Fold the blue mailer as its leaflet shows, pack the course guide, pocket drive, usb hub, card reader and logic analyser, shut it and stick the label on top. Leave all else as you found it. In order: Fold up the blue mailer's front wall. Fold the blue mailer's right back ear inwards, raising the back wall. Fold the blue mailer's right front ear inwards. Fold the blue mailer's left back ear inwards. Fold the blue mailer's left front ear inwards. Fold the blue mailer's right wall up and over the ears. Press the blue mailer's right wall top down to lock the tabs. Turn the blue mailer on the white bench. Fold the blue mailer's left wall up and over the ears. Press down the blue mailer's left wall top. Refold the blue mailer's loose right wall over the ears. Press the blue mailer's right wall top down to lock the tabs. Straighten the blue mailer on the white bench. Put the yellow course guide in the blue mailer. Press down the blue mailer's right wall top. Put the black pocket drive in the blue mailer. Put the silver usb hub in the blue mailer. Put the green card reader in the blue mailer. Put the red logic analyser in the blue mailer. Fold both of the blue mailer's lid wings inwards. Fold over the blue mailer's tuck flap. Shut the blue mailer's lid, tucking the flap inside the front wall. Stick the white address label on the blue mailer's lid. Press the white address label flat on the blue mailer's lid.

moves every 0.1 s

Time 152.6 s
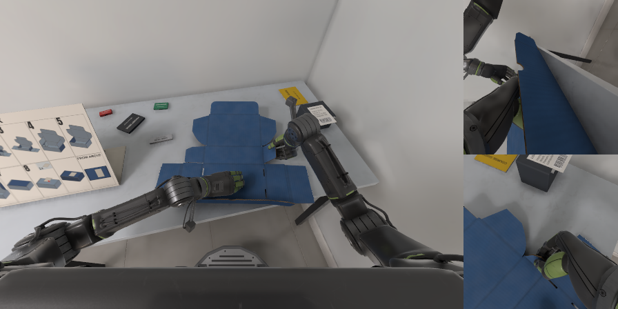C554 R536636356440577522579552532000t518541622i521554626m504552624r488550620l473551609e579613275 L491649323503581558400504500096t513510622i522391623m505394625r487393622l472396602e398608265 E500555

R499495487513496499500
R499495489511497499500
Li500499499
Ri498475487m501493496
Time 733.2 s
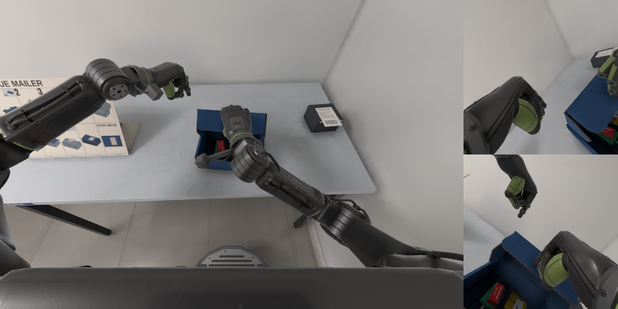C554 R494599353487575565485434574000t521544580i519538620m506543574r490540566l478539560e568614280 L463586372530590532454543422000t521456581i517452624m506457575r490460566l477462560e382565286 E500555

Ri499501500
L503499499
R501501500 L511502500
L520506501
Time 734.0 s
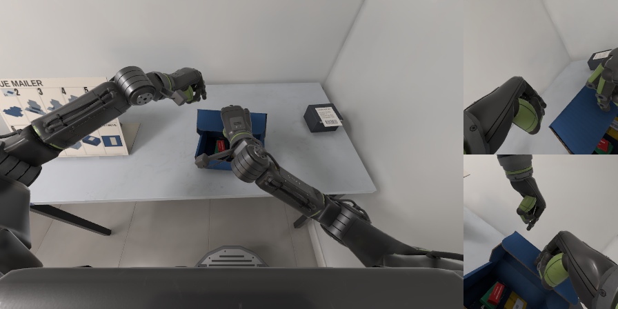C554 R494599353487575564485434574000t521544580i519538620m506543574r490540566l478539560e568614280 L476590373530590532455543421000t521456581i517452624m506457575r490460566l477462560e389570292 E500555

L521511496
L518515493
L516518491
L514517491
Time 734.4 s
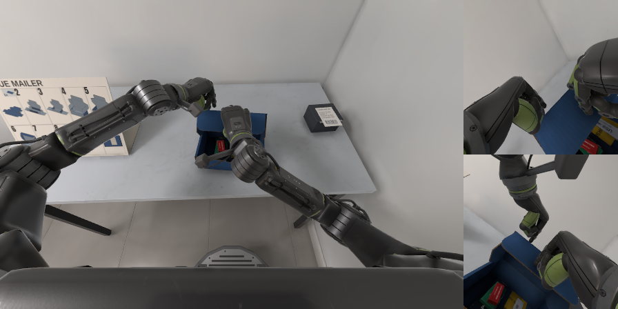C554 R494599353487575564485434574000t521544580i519538620m506543574r490540566l478539560e568614280 L483597370530590532455543421000t521456581i517452624m506457575r490460566l477462560e394575294 E500555

Ri499501500 L510511494
L504503497e501500501
Ri499501501
hold
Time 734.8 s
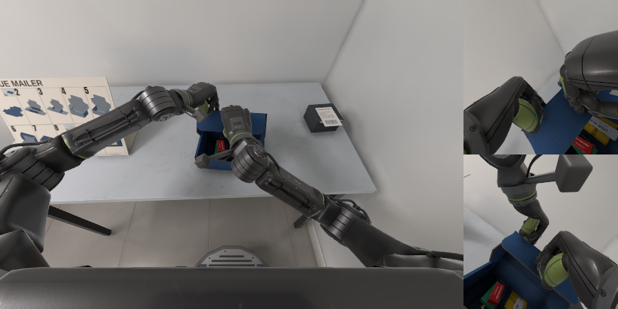C554 R494599353487575564485434574000t521544580i519538620m506543574r490540566l478539560e568614280 L484599369530590532455543421000t521456581i517452624m506457575r490460566l477462560e395577294 E500555

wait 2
Lt499500500
Ri499501500 L500499500
Ri499502500
Ri498503501
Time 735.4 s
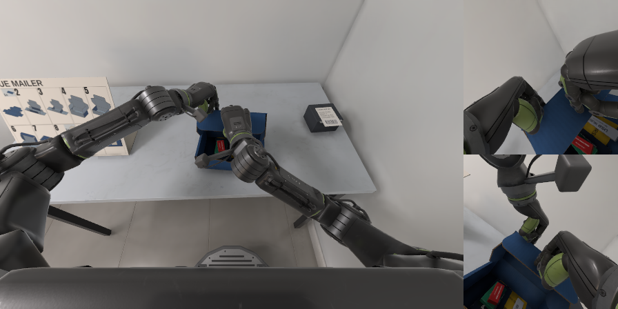C554 R494599353487575564485434574000t521544580i519539620m506543574r490540566l478539560e568614280 L484599370530590532455543421000t521455580i517452624m506457575r490460566l477462560e395577294 E500555

Lt500501500
hold
Lt500501500
R501504499501502501500i499501500 L500501497
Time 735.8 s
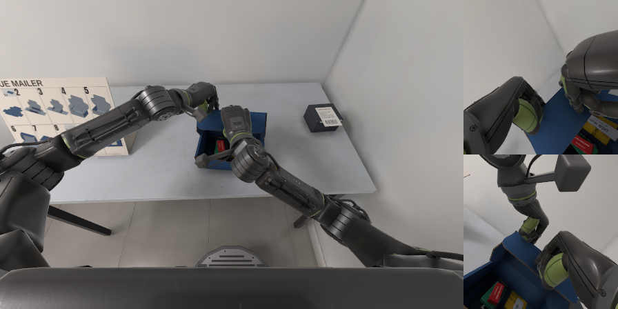C554 R494599353487575564485434574000t521544580i519540621m506543574r490540566l478539560e568614280 L484599370530590532455543421000t521456580i517452624m506457575r490460566l477462560e395577294 E500555

R501509495502504504500 L500503492
R501512492503506505500 L500504489
R501513492504506505500i499500500 L500504490
R501514493504505506500 L500503491i500499500
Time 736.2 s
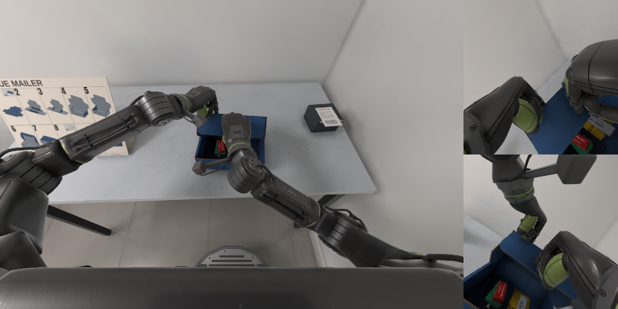C554 R494603350487572568494431572000t521544580i519541621m506543574r490540566l478539560e567618273 L484601366530590532455543421000t521456580i517452625m506457575r490460566l477462560e394578292 E500555

R501514494504505506500i499499500 L500504492
R500514494504505506500i500499500 L500505493t500499500i500501500
R500514495503505506500i500499500 L500504493i500503499
R500514495504505506500e497506487 L500503493i500502500
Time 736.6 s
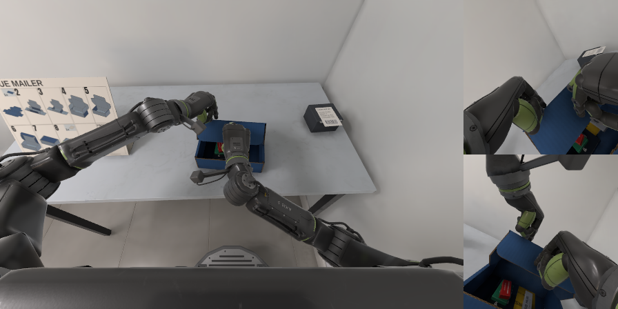C554 R494607348486567573504427568000t521544580i519539620m506543574r490540566l478539560e565621266 L484603364530590532455543422000t521456580i517452625m506457575r490460566l477462560e392580290 E500555

R500513495505506507500 L500504493i500499500
R500511496504505506500i499501500 L500504495i500499500
R500506498502502504500
Ri499502501 L501500499
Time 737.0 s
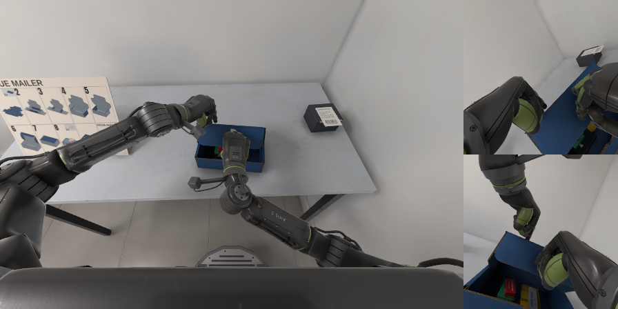C554 R494611346485562577516424564000t521544580i519538620m506543574r490540566l478539560e564623262 L483605362530590532455543422000t521456580i518454624m506457575r490460566l477462560e392581289 E500555

Ri499502501
hold
Ri499503501
hold
hold
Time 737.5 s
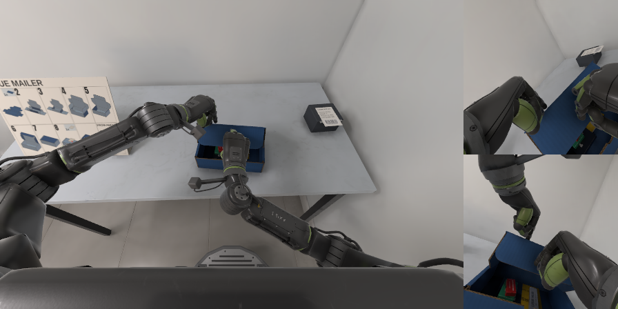C554 R494612346485562577516424564000t521544580i519539620m506543574r490540566l478539560e564623262 L483605362530590532455543421000t521456580i518454624m506457575r490460566l477462560e392581289 E500555

R502505500502502502500 L500502496
R502509499504504505500 L500506492
R500511497505505507500i499501501 L500507491
R499510497505505509500i499501501 L500505492
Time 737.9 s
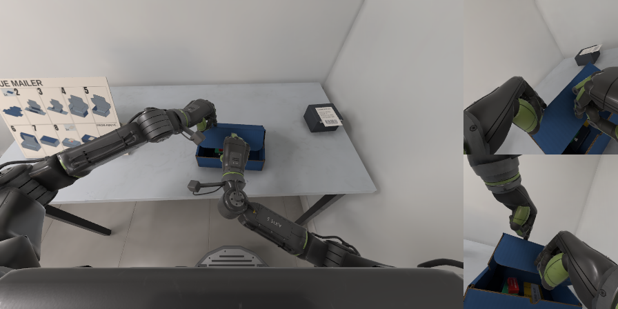C554 R494615345485556581525423558000t521544580i519539620m506543574r490540566l478539560e562624259 L483607359530590532455543422000t521456580i518454624m506457575r490460566l477462560e391582287 E500555

R500510498504504508500i499501501 L500505494i499498501
R501511499504504507500 L501506495
R501510499505504508500 L501505495
R501511499505505509500i499502501 L501505495
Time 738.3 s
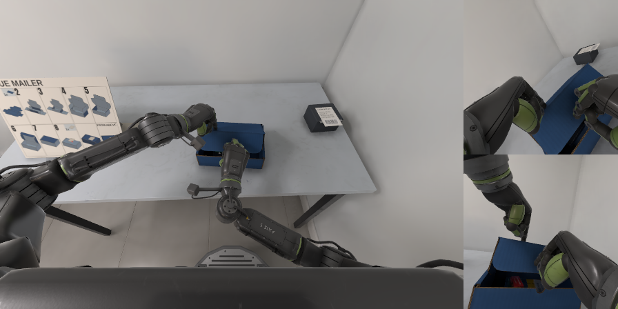C554 R493619345483549586538423551000t521544580i519539621m506543574r490540566l478539560e560625256 L483610357530590532455543422000t521456580i517452625m506457575r490460566l477462560e391584286 E500555

R501510498505504509500i499502501 L501505495i500499500
R500509498504503507500i499503501 L501504495
R501505499502502504500
Ri498503501 Li499497501
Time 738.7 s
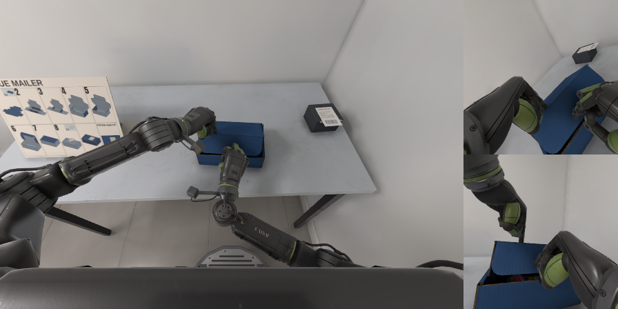C554 R493622345483544588546424546000t521544580i519540621m506543574r490540566l478539560e558626254 L483611356530590532455543422000t521456580i517453624m506457575r490460566l477462560e391585285 E500555

R501499500i498503501
Li500498501
Li500501500
hold
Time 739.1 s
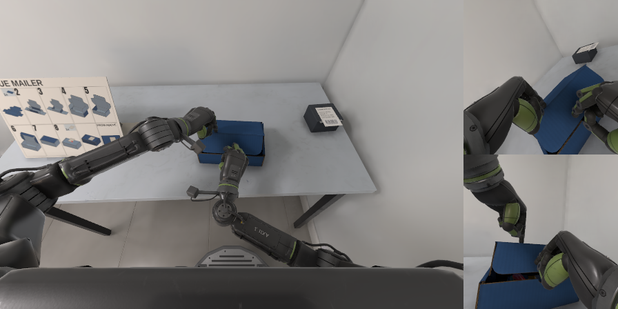C554 R493622344483544588546424546000t521544580i518542622m506543574r490540566l478539560e557626254 L483611356530590532455543421000t521455580i517451625m506457575r490460566l477462560e391585285 E500555

Ri499500500 Li500502499
Li500502499
Ri499499500 L501500498
Li500499500
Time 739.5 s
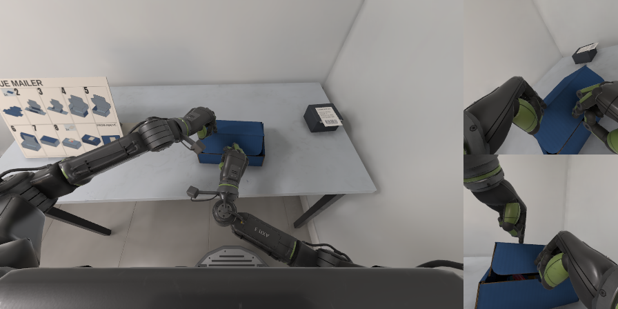C554 R493622344483544588546424546000t521544580i519541621m506543574r490540566l478539560e558626254 L483612356530590532455543422000t521456580i517454624m506457575r490460566l477462560e391585285 E500555

Ri499500500 L501499498i500499500
hold
Ri499501500 L501499499
Li500499500
L501498503
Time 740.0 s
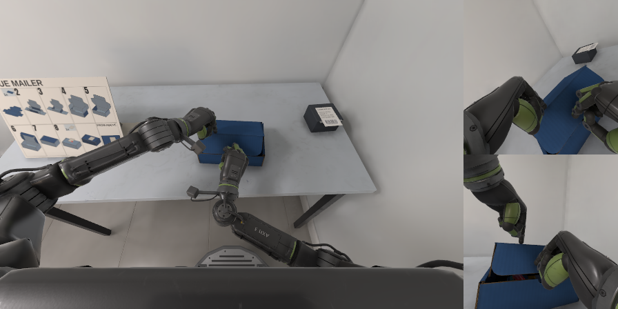C554 R493622344483544588546424546000t521544580i519540621m506543574r490540566l478539560e558626254 L483611356530590532455543421000t521456580i518454624m506457575r490460566l477462560e391585285 E500555

L502494508
L504495515499500501500
L505499521498501503500i500499500
L507504524496502504500e513488521
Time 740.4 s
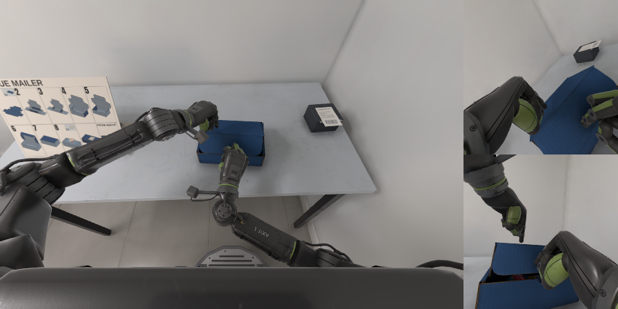C554 R493622345483544588546424546000t521544580i519541621m506543574r490540566l478539560e558626254 L484611363528591529453539421000t521456580i518455624m506457575r490460566l477462560e394583289 E500555

L509505525495502504500
L510505524495501504500
L509505523496501504500i500499500
Ri499500500 L508508523496501503500
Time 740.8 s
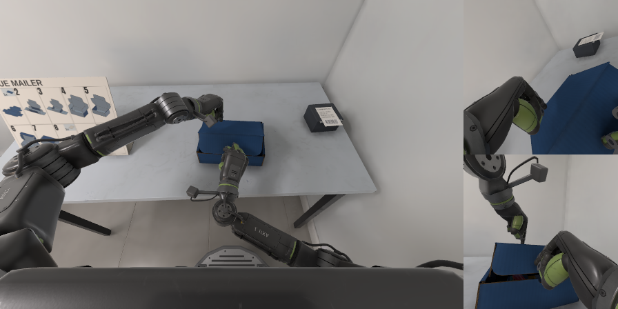C554 R493622344483544588546424546000t521544580i519540621m506543574r490540566l478539560e557626254 L488614374523595522449531419000t521456580i518455624m506457575r490460566l477462560e401579298 E500555

L508512524497501503500
L508515525497501503500
L509517525497501503500
L509518526497501503500
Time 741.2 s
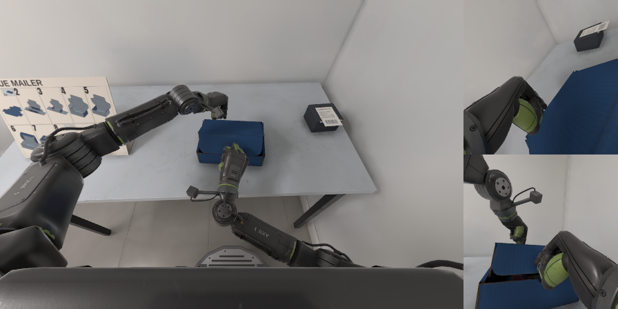C554 R493622344483544588546424546000t521544580i519540621m506543574r490540566l478539560e557626254 L491622384520597516447524419000t521456580i518455624m506457575r490460566l477462560e411577305 E500555

L509518526498501502500
L507513520499500502500
L503505509500500501500
L501500501
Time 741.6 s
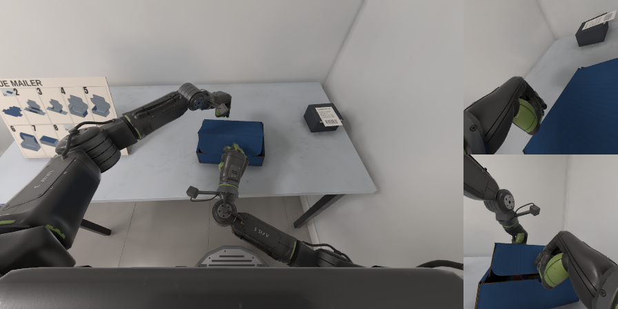C554 R493622344483544588546425546000t521544580i519540621m506543574r490540566l478539560e557626254 L493626391518597514446521419000t521456580i518455624m506457575r490460566l477462560e421577308 E500555

hold
L500499498
hold
hold
L501503496
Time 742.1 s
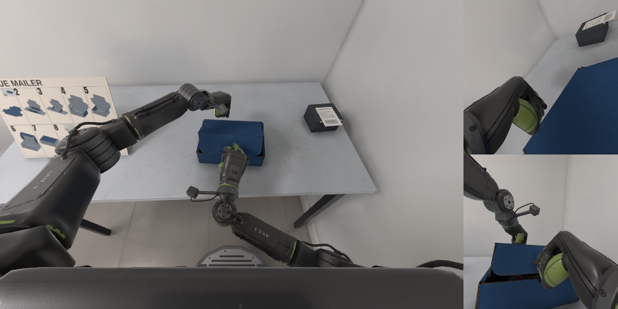C554 R493622344483544588546424546000t521544580i519540621m506543574r490540566l478539560e557626254 L493626391518597514446522419000t521456580i518455623m506457575r490460566l477462560e420577308 E500555

L500507494e498501499
L500508494
L500505497
L500505497
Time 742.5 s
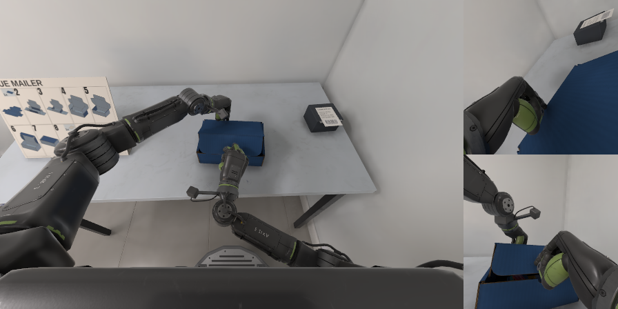C554 R493622344483544588546424546000t521544580i519540621m506543574r490540566l478539560e557626254 L493629390518597514446522419000t521456580i518455624m506457575r490460566l477462560e420578308 E500555

L499505496
Li499499500
L500505497
R501501501 Li499499500
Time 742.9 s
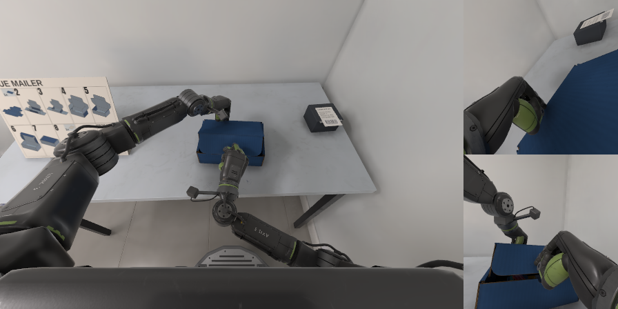C554 R493622344483544588546424546000t521544580i519540621m506543574r490540566l478539560e557626254 L493630389519597515446523419000t521456580i518454624m506457575r490460566l477462560e419578308 E500555

R501502503
R501503505501500501500
R501503505502501502500i499502501
R500503505502501503500 Li499498501
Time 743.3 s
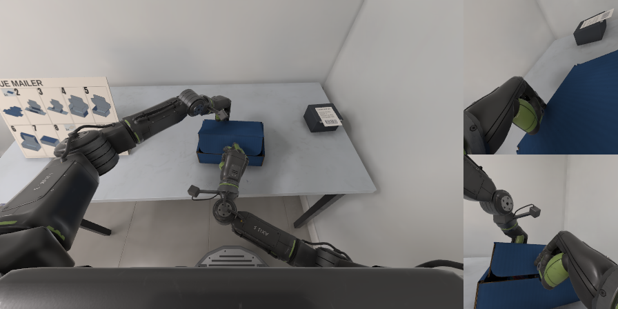C554 R494624346483542589548425545000t521544580i519539620m506543574r490540566l478539560e557625255 L493630389518597515446523419000t521456580i518454624m506457575r490460566l477462560e419578308 E500555

R500503504502501503500
R500503504502501503500 Li499497501
R500503504502501502500 Li499497501
R500502505502501502500i499503501 Li499497501
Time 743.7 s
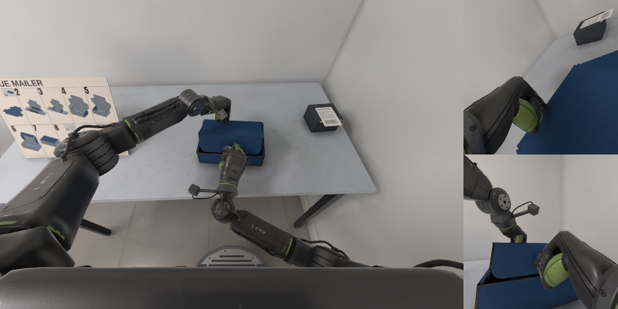C554 R494625348482539590551425543000t521544580i519539620m506543574r490540566l478539560e556625256 L493630389518597515446522419000t521456580i517453624m506457575r490460566l477462560e419578308 E500555

R501502504502501503500
R501502504501501503500
R501501503500501502500
R500500502 Li499497501
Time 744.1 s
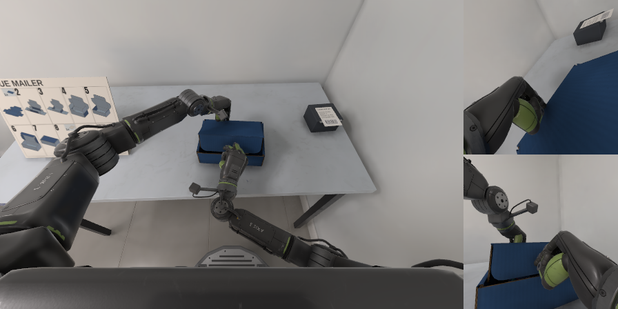C554 R494626349482537591554427541000t521544580i519539620m506543574r490540566l478539560e555625257 L493630390518597515446522419000t521456580i517452625m506457575r490460566l477462560e419578308 E500555

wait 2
R501500501
Ri499502501
hold
Li499498500
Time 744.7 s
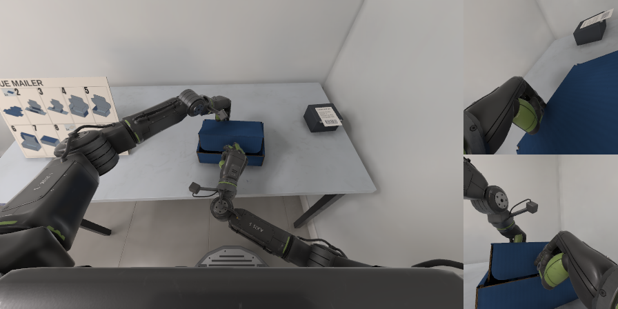C554 R494626349482537591554427541000t521544580i519539620m506543574r490540566l478539560e554625257 L493630390518597515446522419000t521455580i517452625m506457575r490460566l477462560e419578308 E500555

R501501500
R501503500i499502501 Li500499500
R500505499i499501501
R500505499
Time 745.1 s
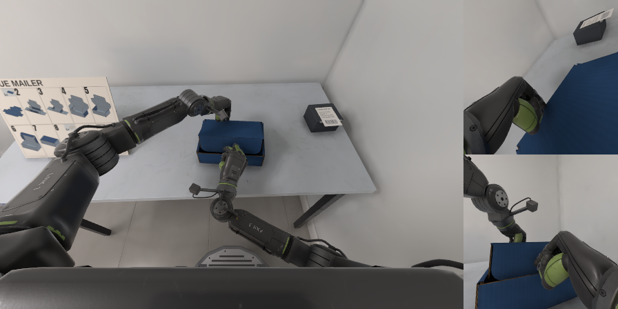C554 R494627349482537591554427541000t521544580i519539620m506543574r490540566l478539560e554625257 L493630389518597515446522419000t521455580i517452624m506457575r490460566l477462560e419579308 E500555

R500504499
R500504500
R500504499i499502501
R500504499i499503501 Li500500501
